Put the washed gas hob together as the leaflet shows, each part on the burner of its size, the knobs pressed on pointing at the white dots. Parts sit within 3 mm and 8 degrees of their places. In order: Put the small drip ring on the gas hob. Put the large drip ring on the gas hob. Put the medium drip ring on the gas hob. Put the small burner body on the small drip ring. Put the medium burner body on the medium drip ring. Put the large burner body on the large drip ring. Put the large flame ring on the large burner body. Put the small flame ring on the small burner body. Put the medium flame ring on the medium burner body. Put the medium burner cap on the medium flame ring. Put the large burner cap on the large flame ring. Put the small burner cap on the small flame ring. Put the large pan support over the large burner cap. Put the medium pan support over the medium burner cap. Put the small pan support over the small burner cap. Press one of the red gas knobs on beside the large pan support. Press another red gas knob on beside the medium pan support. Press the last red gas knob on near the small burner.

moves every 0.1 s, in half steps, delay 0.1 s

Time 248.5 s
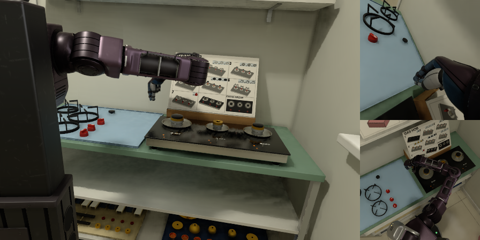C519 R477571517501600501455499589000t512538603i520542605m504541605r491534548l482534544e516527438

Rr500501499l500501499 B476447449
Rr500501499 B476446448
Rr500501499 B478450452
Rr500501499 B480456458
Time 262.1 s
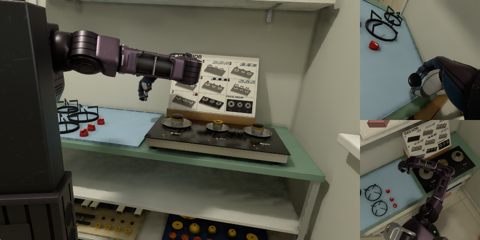C519 R462572524501600502449499586028t513518605i520560606m505557605r491536547l482535543e509527446

B492483481
B486471467
B480460455
B477452448
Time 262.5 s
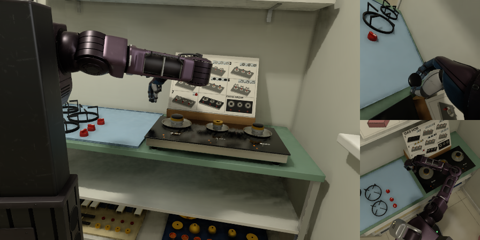C519 R478572517501600501454499589028t513518605i520560606m505557605r491536547l482535543e519527439

B474448442
B474448442
B476452446
B480459454
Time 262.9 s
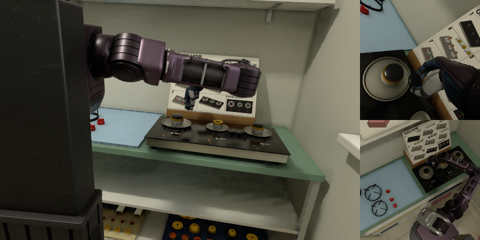C519 R521572494501600501469499595028t513518605i520560606m505557605r491536547l482535543e546527412

B485469465
B491480477
hold
hold
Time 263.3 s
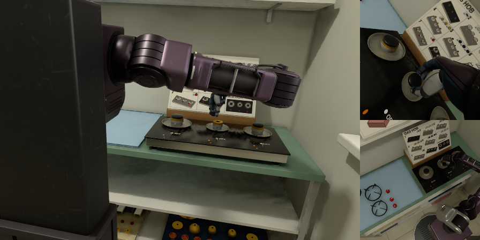C519 R542572478501600502478499598028t513518605i520560606m505557605r491536547l482535543e562527392

hold
hold
hold
hold
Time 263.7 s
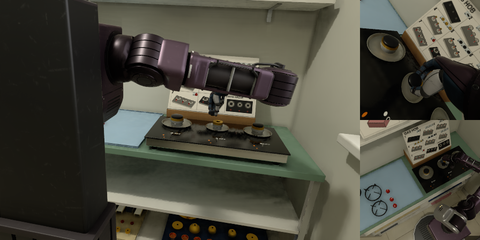C519 R541572480501600501478499598028t513518605i520560606m505557605r491536547l482535543e562527391

hold
hold
R506502511
R516506520501500502500
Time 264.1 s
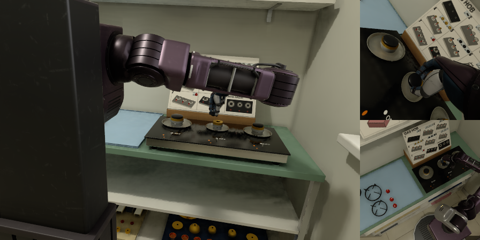C519 R541572480501600501478499598028t513518605i520560606m505557605r491536547l482535543e562527391

R527514530501500504500
R528520534
R525528531500500503500
R519530523
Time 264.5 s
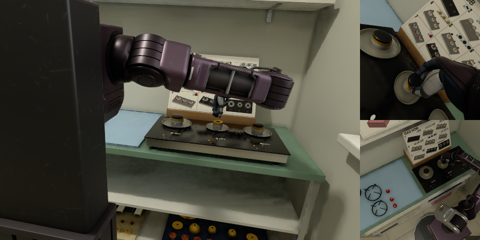C519 R546575485499600502478498598028t513518605i520560606m505556605r491536547l482535543e561530395

R512528511
R504520505
R501510502
R498504501
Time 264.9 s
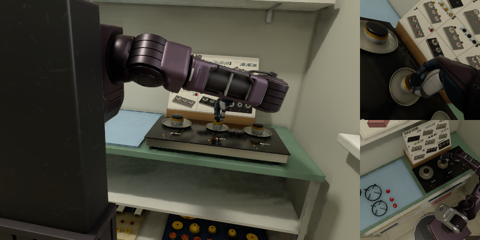C519 R548580488498600501478498598028t513518605i520560606m505556605r491536547l482535543e560533398

R497500500
R497498500501500502500
hold
R499498498
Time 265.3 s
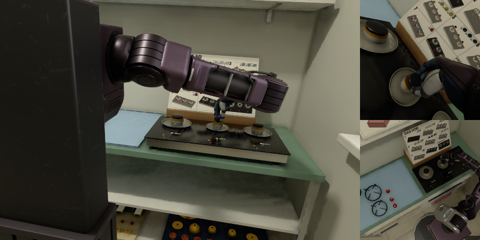C519 R549581488498600502478498598028t513518605i520560606m505556605r491536547l482535543e560533398

Rt501516496i498489497m500495499
hold
R497500500
R499502498
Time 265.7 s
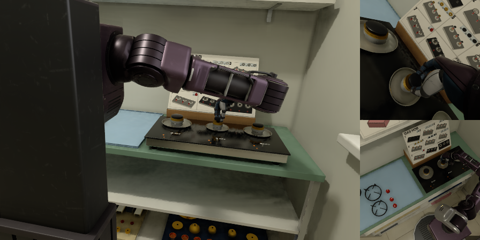C519 R549581488498600502478498598028t512518605i520560606m505557606r491536547l482535543e560533398

hold
R497504500
R497506500
R497508500
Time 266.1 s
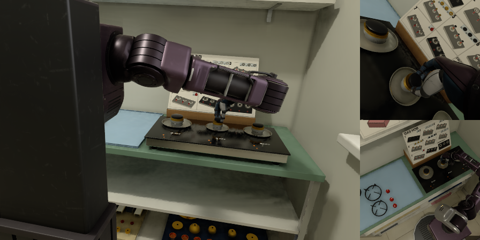C519 R549581488498600502478498598028t512518605i520560606m505557606r491536547l482535543e560534398

hold
hold
hold
Rt501512497i499492498m500497499
Rt500504500i500497500m500499500
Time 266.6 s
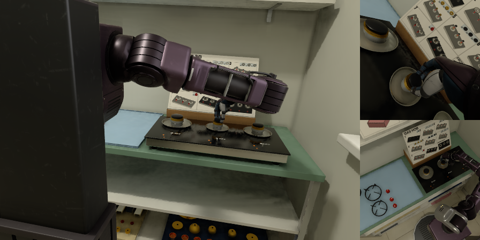C519 R549582488498600502478497598028t512517605i520560606m505556605r491536547l482535543e560534398

Rt500499500i500501500m500501500
Rt500497500i500503500m500504500
Rt500496500i500505500m500506501
Rt500491499i500510499m500515500r500500501l500498502
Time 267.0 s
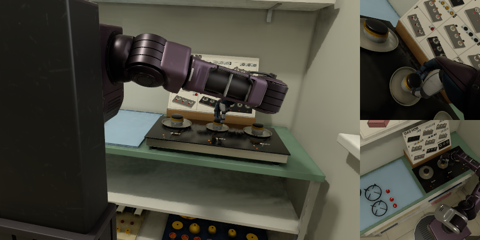C519 R549582488498600502478497598032t512515605i520562606m505557605r491536547l482535543e560534398

Rt500494500i500507500m500516501r500498505l500499502
Rt500497500i500504500m500513500r500499504l501498505
Rm500502500l501499502
Ri500499500m500497500r501499503l501498503
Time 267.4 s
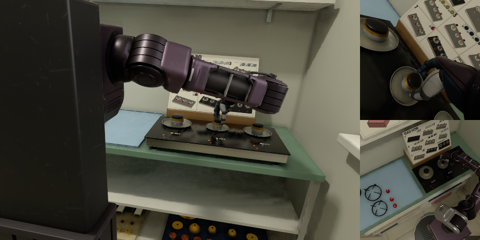C519 R549582488498600502478498598050t512509605i520570606m505573605r491534551l482533546e560534398

Rl500499502
Rr500499503
R497496500l500500501
R497492500r500500502l500501502
R497486500l500501501
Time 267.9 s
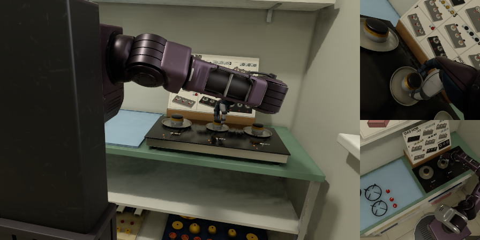C519 R549582488498600502478498598048t512509605i520569606m505570606r492533554l482532549e560534398

R497476500
R497466500
R497460500
R499462498
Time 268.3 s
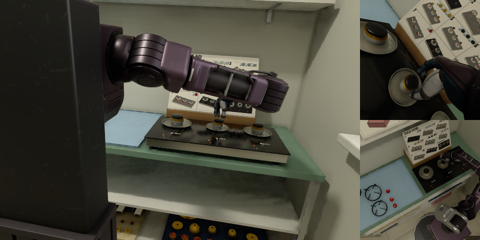C519 R549578488498600502478498598048t512509605i520569606m505569606r492533556l482533550e560533398

R499474498
hold
hold
hold
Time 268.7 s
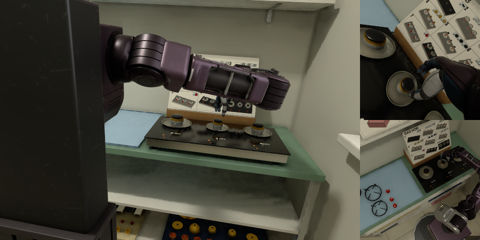C519 R549573488498600502478497598048t512509605i520569606m505569606r492533556l482533550e560531398

B500501500
B501507501
B503517503
B505530505
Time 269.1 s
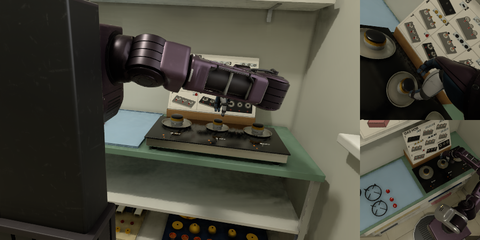C519 R547574488497600502478497598048t512509605i520569606m505569606r492533556l482533550e559531398

B507542507
B509552509
B510560510
B510564511
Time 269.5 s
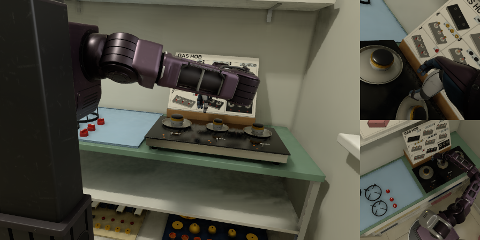C519 R526573497498600502476498597048t512509605i520569606m505569606r492533556l482533550e543531406

B510566511
B510563511
B510559510
B509553509
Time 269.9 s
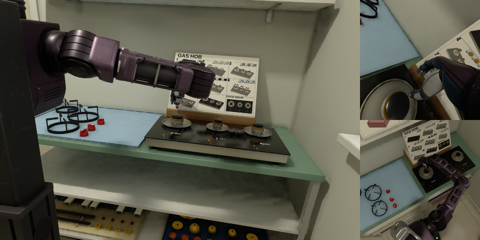C519 R496573508498600502473498596048t512509605i520569606m505569606r492533556l482533550e517531418

B508545507
B506534506
B503521504
hold
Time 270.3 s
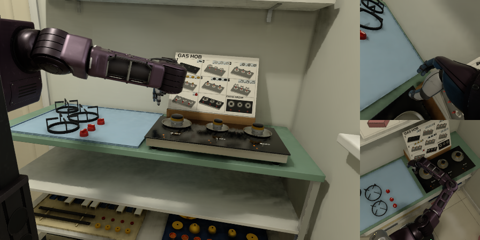C519 R477573516498600502471498596048t512509605i520569606m505569606r492533556l482533550e497531426

hold
hold
hold
hold
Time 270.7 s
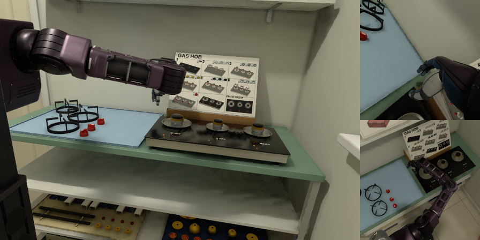C519 R477574515497600502471497596048t512509605i520569606m505569606r492533556l482533550e495531427

hold
hold
hold
hold
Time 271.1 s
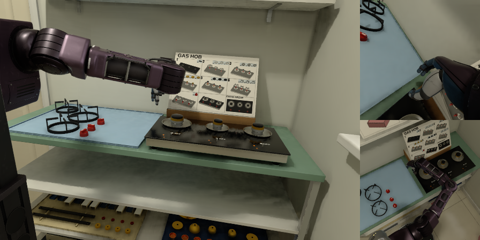C519 R477573515497600502471498596048t512509605i520569606m505569606r492533556l482533550e495531427

Rt500498500i499504500m500495498
Rt500492501i497510501m499481489
Rt501485500i495516500m499471474
Rt501483499i495515498m500474464
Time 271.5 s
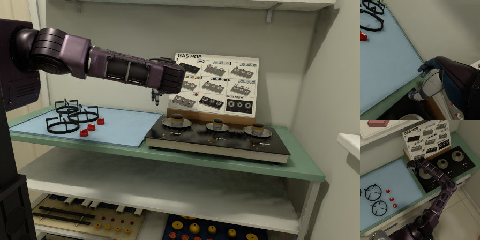C519 R477573515497600502471498596050t512504605i518576606m504557599r492533556l482533550e495531427

Ri496510498m501486472
Rm501496486
Rm501498494
Ri499501500m500500495
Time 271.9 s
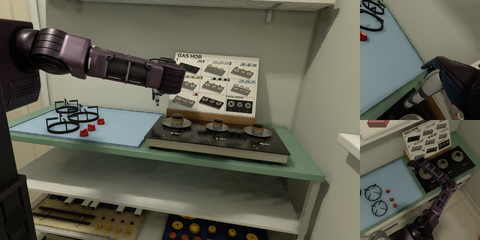C519 R477573515497600502471498596059t513490603i513588604m505537567r492533556l482533550e495531427

Rm500500496
hold
R494498499
R483498504500498500500
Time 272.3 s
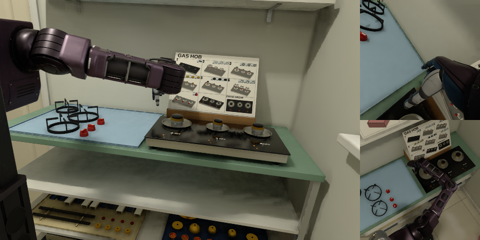C519 R477573515497600502471498596060t513490603i513589604m505537562r492533556l482533550e495531427

R467500507499496498500i500499500
R448498512499494498500
R431498517497492497500t500501501i500498501
R412496522497492497500
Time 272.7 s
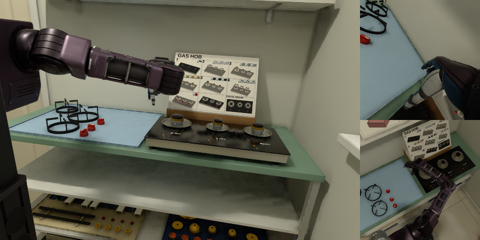C519 R470573517498600501468498595060t513490603i513588604m505537562r492533556l482533550e494532429

R399498525496490498500t500503501
R389496526496488498500t500502501
R386496528496488498500
R385498530497490497500t500505501i500495501m500500499r500501499
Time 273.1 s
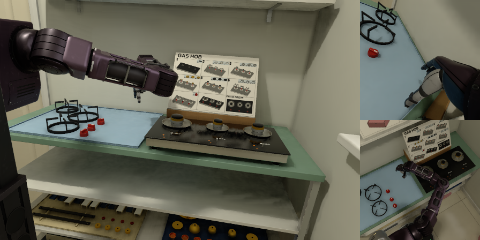C519 R451573522500600498462502592057t513492604i513587605m505537562r492533556l482533550e490536439

R388504530497490497500t500501500i500499500m501500500r500501500
R390506533497490497500t500506501i500494501m500500499
R391508534497488497500t499500500i500499500m500500501e440508569
R391506534497490497500i500499500
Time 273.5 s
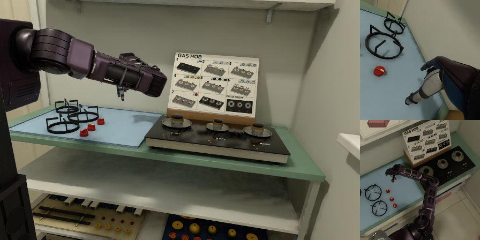C519 R430574528502600496456504589050t513496605i513582605m506537562r492534555l482533550e480540453

R393508533497490497500t500499500i500499500
R393506533497490497500t500505501i500494501m500500499r500500499e431490564
R393506536499490498500t500501500i499500500m500500499r500499500
R394508535499492498500t500504501i500496501
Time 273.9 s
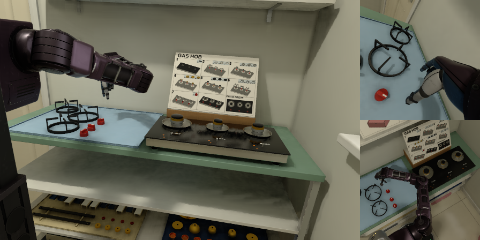C519 R410576535504600494449507586047t513498605i513579606m505537562r492534555l482533550e467540466

R392514532499492498500t500500499i500501499
R395518529500492497500t500502500i500497500
R400522530500494497500t500500499i500501499m500500501
R415526528500494497500i500498500e415496528
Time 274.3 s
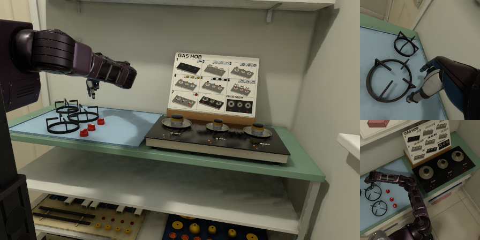C519 R390579541506600493445509583045t513500605i513578606m505537562r492533555l482533550e450540476

R431530526t500506501i500493501m500500498r500501498l500500499
R450532518t500501500i500498500m500500499r499500500l501500500
R464534509500498500500t500506500i500494500m500500499r500500499l500500499
R481530502t500498499i500502499m500500501r500500501l500500501
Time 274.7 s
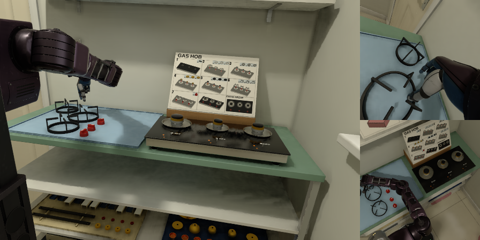C519 R378584546507599493443510582040t513502605i513574606m505537561r492534555l482533549e435540480

R492524499t500505500i500495500m500500499r500500499l500500499
Rt500498499i500505499m500500501r500500501l500500501
R499504498i500504500
hold
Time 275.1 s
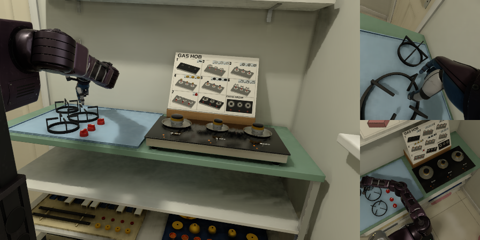C519 R376588546507599492443510581038t513504605i513573605m505537561r492534555l482533549e432542480

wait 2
R497502497
R496506495
R495512494
R496514495
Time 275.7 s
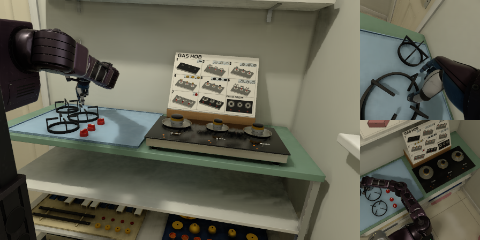C519 R376589546507599492443510581042t513502604i513577606m505537562r492534556l482533550e432542480

R497516497
R497518500
R496516498
R497512497
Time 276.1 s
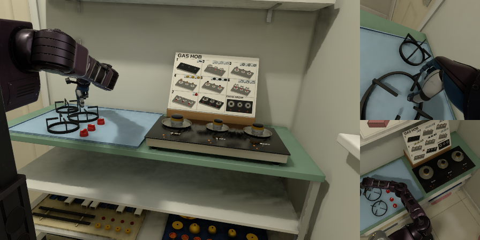C519 R376592545507599492443510581042t513502604i513577606m505537562r492534556l482533550e431544479

hold
hold
hold
hold
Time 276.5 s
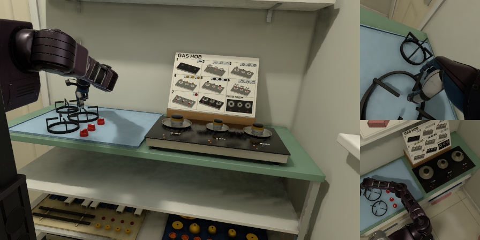C519 R376594545507599492443510581042t513502604i513577606m505537562r492534556l482533550e431544479

hold
R497500497
Rt500506501i500496500
hold
Ri500496500
Rt500502500i500496500
Ri500496500
Rt500501500i500496500
R497498497t500502500i500501500
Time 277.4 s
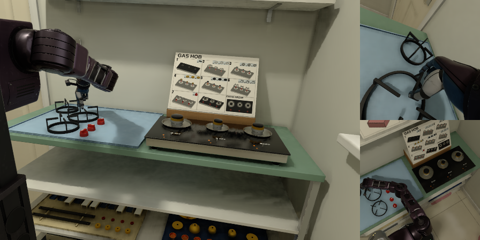C519 R376594545507599492443510581033t512508605i513571606m505537562r492534556l482533550e431545479

hold
Rt500499500i500499500
Rt501507499i501490499m500500499r500500499l501500499
Rt501517498i501480498m500500497r500500497l501500498
Rt502524496i502475496
Ri502477496m500500497l500500498
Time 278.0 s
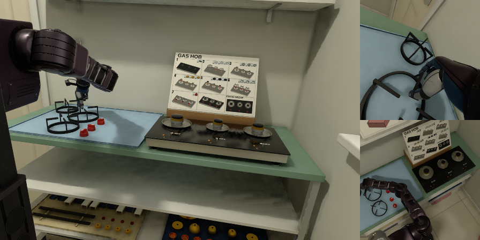C519 R376594545507599492443510581031t513509605i512569605m505537560r492534554l482533549e431545479

Rt502526495i503475495m500500497r500500498l500500498
Rr500500498
Rm500500497r500500498l501500498
Rr500500498
hold
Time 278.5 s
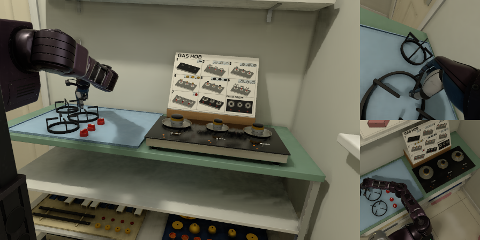C519 R376594545507599493443510581030t513510605i513569605m505537556r492533551l483533546e431545479

Rm500500498r500500498l500500498
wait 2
Rt501513499i501487499
Rt500500499i500499500m500500501r500500501l500500501
Rt500498500i500502500
R500498497t500496500i500504500
Rt500495500i500505500m500500502r500500501l500500501
Rm500500505r500500502l500500501
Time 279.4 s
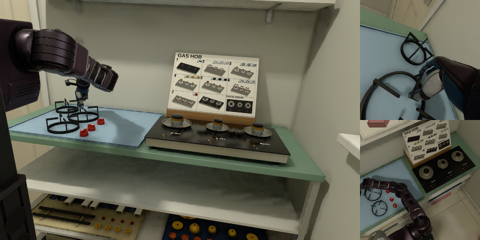C519 R376594545507599492443510581035t512506605i513572605m505537555r492533550l482533545e431545479

Rt500498500i500501500m500500505r499501504l500500501
Rm500500505l500500501
Rt500501500i500499500l500500501
R499498498m500500502r500500502l500500501
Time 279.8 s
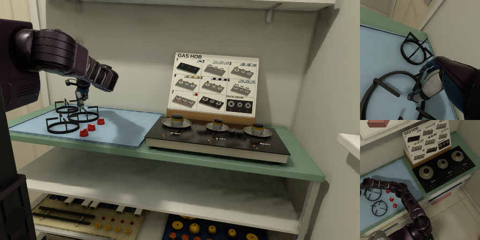C519 R376594545507599492443510581039t512503605i513575605m505536561r491534553l482533546e431545479

Rl500500501
Rl500500501
Rr500500501l500500501
Rl500500501
Rl500500501
Rt500504500i500495500l501500502
hold
Rt500504500
Rt500504500i500501500
Rt500499500
Rt501508500i501491500r500500499
Rt501517498i501481498m500500497r500500497l500500498
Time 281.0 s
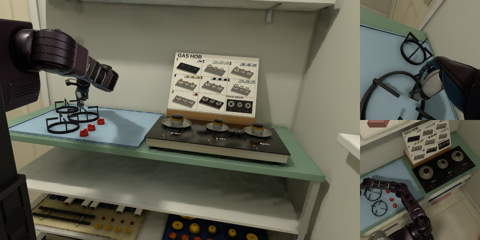C519 R376594545507599492443510581033t513508605i513571606m505536562r491534556l483533550e431545479

Rt501525496i502474495
hold
Rt502525495i503475495m500500497r500500498l500500498
Rt502526495r500500498
R499496498m500500497r500500498l501500498
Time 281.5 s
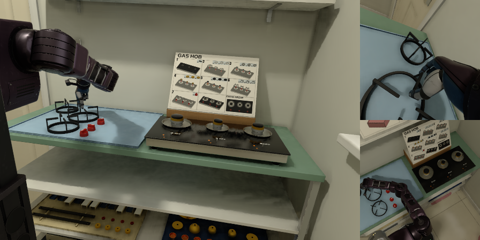C519 R376594545507599493443510581030t512510605i513569605m505537558r492534552l482533547e431545479

R499492498m500500497r500500498l501501498
R499490498
R499488498m500500498r500500498l500500498
R499486498
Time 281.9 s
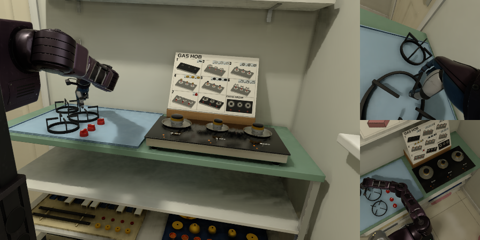C519 R376593545507599493443510581030t512510605i514569605m505537555r492534550l483534545e432544479

R499486498
R499488498m500501499r500501499l500501499
R499490498
hold
